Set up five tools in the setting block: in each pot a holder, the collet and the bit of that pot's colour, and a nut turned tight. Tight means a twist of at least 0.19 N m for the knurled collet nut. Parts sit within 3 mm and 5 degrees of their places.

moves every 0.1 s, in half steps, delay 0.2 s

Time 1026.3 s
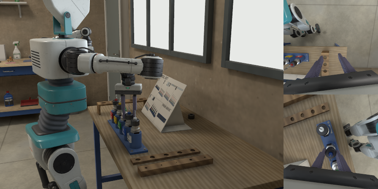C514 R487612587500600500403500523042e514538517 L412574712500600500452500588064e341529707

R500500500500606500500
R500500500500602500500
R500500500500582500500
R500500500500560500500e500500500
R500500500500546500500
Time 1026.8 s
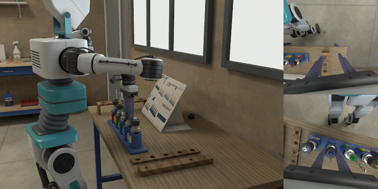C514 R487612587500600500467500594042e514539517 L412574712500600500452500588064e341529707

R501500499499534499500
R501500499500520500500
hold
hold
R501500499500524500500
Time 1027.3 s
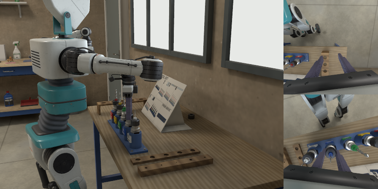C514 R487612587500600500505500600041e514540516 L412574712500600500452500588064e341529707

R501500499500542500500
R501500499500530500500
hold
hold
R499500499499506499522
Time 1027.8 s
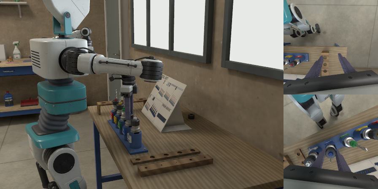C514 R487612587500600500523500597042e514540516 L412574712500600500452500588064e341529707

hold
R499500499500504500500
hold
hold
hold
